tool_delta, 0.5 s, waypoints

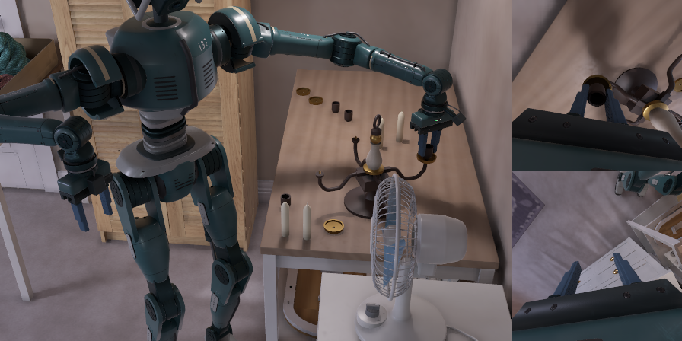R -385 858 1154, 7 100 -6, 58 1 81, 60. L 453 961 1569, -1 100 0, -91 -1 -42, 29. Base. Camera 1940, -2 54 84, 100 3 0

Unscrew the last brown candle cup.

R500500500 L500500500501501500514 B500500500
